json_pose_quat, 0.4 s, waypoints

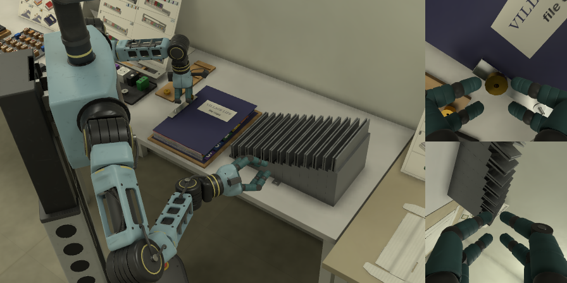R 443 -181 170, 96 23 -14, -5 65 76, 9, tips 19 -13 131, 19 13 131, -19 13 131, -19 -13 131. L 345 344 46, 0 0 -100, -29 -96 0, 32, tips 19 24 109, 19 -24 109, -19 -23 109, -19 24 109. Base. Camera 105 -1153 1211, 16 72 -67, 96 -27 -7
{"right": {"position": [0.443, -0.181, 0.170], "rotation": [0.557, 0.237, 0.716, 0.347], "gripper": 0.009, "thumb": [0.019, -0.013, 0.131], "index": [0.019, 0.013, 0.131], "middle": [-0.019, 0.013, 0.131], "ring": [-0.019, -0.013, 0.131]}, "left": {"position": [0.345, 0.344, 0.046], "rotation": [0.002, 0.989, -0.148, 0.000], "gripper": 0.032, "thumb": [0.019, 0.024, 0.109], "index": [0.019, -0.024, 0.109], "middle": [-0.019, -0.023, 0.109], "ring": [-0.019, 0.024, 0.109]}, "base": [0.000, 0.000, 0.000]}

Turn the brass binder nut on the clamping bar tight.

{"right": {"position": [0.442, -0.181, 0.170], "rotation": [0.557, 0.238, 0.716, 0.347], "gripper": 0.008, "thumb": [0.019, -0.012, 0.131], "index": [0.019, 0.012, 0.131], "ring": [-0.019, -0.012, 0.131]}, "left": {"position": [0.348, 0.325, 0.046], "rotation": [0.001, 0.925, 0.380, 0.000], "gripper": 0.033, "thumb": [0.019, 0.025, 0.109], "index": [0.019, -0.025, 0.109], "ring": [-0.019, 0.023, 0.108]}}
